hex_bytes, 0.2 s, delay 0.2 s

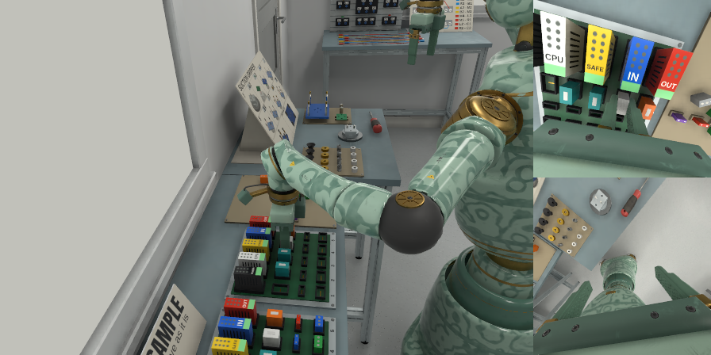R 440 317 1145, 0 100 0, 71 0 71, 110. L 12 591 669, 1 100 1, 15 -1 99, 17. Base. Camera 621, -3 53 85, 100 6 0

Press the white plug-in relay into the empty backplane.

800800800800800800000800800800800800800BBA800800800
